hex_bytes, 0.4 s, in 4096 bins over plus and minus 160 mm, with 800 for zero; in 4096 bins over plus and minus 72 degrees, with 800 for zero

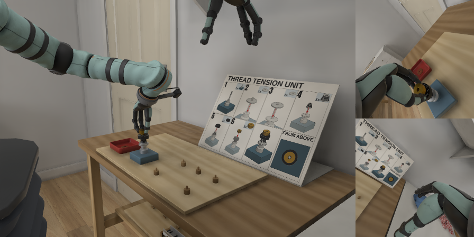R 95 -14 541, -1 100 0, 94 0 35, 81, tips 13 -10 103, 18 89 104, 3 89 105. L -114 254 869, -2 100 -2, 61 0 -79, 19, tips 13 -21 105, 20 -53 105, 5 -52 105. Base. Camera 367, 0 24 97, 100 1 0

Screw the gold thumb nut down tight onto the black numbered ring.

8008008008008008000008008008008008008008008008007FB7F88007EF7FB5ECB0780985C80F8087B38098007C8808800800800
